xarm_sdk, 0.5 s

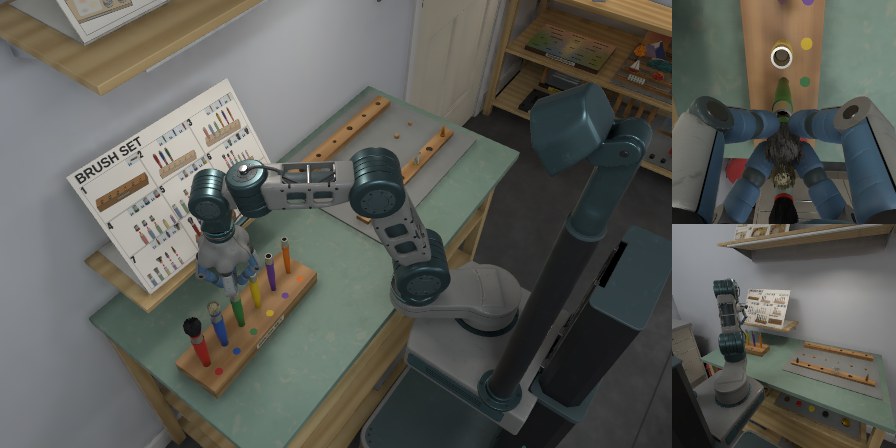R 496 351 220, 0 0 -100, -74 68 -1, 20, tips 0 -18 155, 19 0 156, 0 20 156, -20 0 156. Base. Camera -86 751 1184, 39 -52 -76, -80 -60 0
arm.set_servo_cartesian([495.5, 351.4, 220.3, -179.7, 0.0, -132.5])
arm.set_gripper_position(104)
arm.move_thumb(0.0, -18.4, 155.2)
arm.move_index(18.5, 0.0, 155.7)
arm.move_middle(0.0, 20.3, 156.0)
arm.move_ring(-20.0, 0.0, 156.0)
base.move(0.0, 0.0, 0.0)

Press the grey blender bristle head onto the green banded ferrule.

arm.set_servo_cartesian([496.6, 351.6, 216.4, -179.7, 0.3, -132.6])
arm.set_gripper_position(28)
arm.move_thumb(0.0, -1.4, 146.2)
arm.move_index(-11.0, 1.0, 136.6)
arm.move_middle(-3.0, -12.8, 132.9)
arm.move_ring(13.0, 1.0, 133.0)
